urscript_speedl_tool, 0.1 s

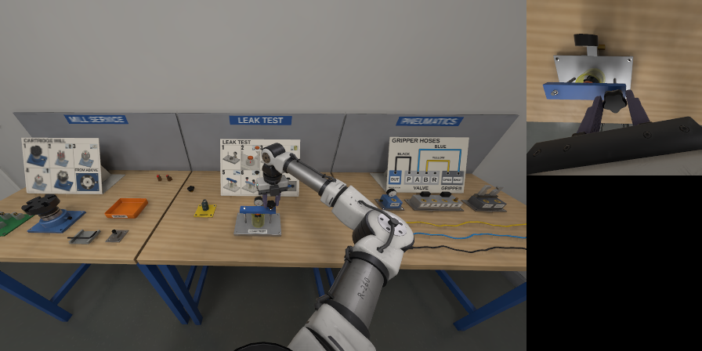R 32 497 524, -1 100 1, 97 1 22, 39. Base. Head 0 34. Camera 621, 0 57 82, 100 0 0

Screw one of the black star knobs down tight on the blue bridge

speedl(in_tool([0.000, -0.001, 0.019, 0.00, 0.00, 0.00]), a=5)
rq_move(189)
set_base([0.000, 0.000, 0.00])
set_head([0.00, 0.00])
